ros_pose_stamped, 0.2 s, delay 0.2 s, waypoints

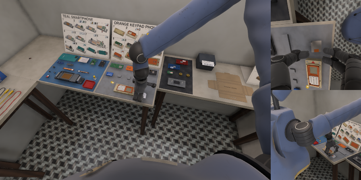R 594 -75 841, 18 -5 -98, -90 39 -19, 37, tips 0 -30 159, 15 29 160, -15 29 160. Base. Head -4 54. Camera 129 -9 1527, 58 -3 -81, -6 -100 0
pose: {position: {x: 0.5945, y: -0.0747, z: 0.8409}, orientation: {x: -0.548, y: 0.831, z: -0.072, w: 0.063}}
gripper: {position: 0.0370}
thumb: {thumb_x: 0.0000, thumb_y: -0.0304, thumb_z: 0.1588}
index: {index_x: 0.0152, index_y: 0.0293, index_z: 0.1603}
middle: {middle_x: -0.0152, middle_y: 0.0290, middle_z: 0.1605}
base: {forward: 0.0000, left: 0.0000, turn_left: 0.000}
head: {pan: -0.063, tilt: 0.946}

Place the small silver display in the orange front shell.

pose: {position: {x: 0.5908, y: -0.0841, z: 0.8289}, orientation: {x: -0.588, y: 0.803, z: -0.081, w: 0.062}}
gripper: {position: 0.0361}
thumb: {thumb_x: 0.0000, thumb_y: -0.0302, thumb_z: 0.1591}
index: {index_x: 0.0152, index_y: 0.0299, index_z: 0.1596}
middle: {middle_x: -0.0152, middle_y: 0.0299, middle_z: 0.1597}
base: {forward: 0.0000, left: -0.0001, turn_left: 0.000}
head: {pan: -0.052, tilt: 0.940}
